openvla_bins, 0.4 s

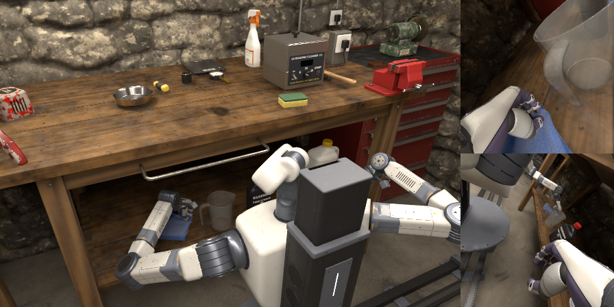R 467 209 1338, 3 86 51, -100 -2 9, 30, tips 15 24 125, 21 70 126, 4 69 125, -13 70 121, -28 72 109. L -197 299 1539, 2 85 52, -30 51 -81, 1, tips 16 -43 121, 22 -60 125, 4 -59 124, -12 -56 122, -28 -58 110. Base. Camera 1477, -2 -87 -50

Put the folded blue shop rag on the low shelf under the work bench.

128 128 128 128 128 128 80 128 128 128 128 128 128 128 128 128 128 128 128 128 128 128 127 116 123 128 128 128 0 128 128 128 128 128 128 128 128 128 128 128 128 128 128 128 128 128 128
